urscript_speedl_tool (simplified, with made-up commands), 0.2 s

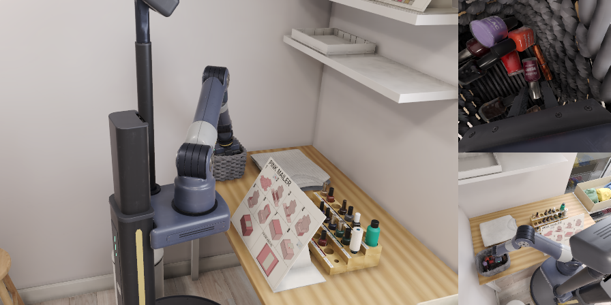R 45 997 1921, 16 97 16, 96 -19 20, 30. Base. Camera 1034, 2 44 90, 100 -4 0

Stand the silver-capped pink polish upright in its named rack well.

speedl(in_tool([-0.001, 0.000, 0.022, 0.00, 0.00, 0.00]), a=5)
rq_move(185)
set_base([0.000, 0.000, 0.00])
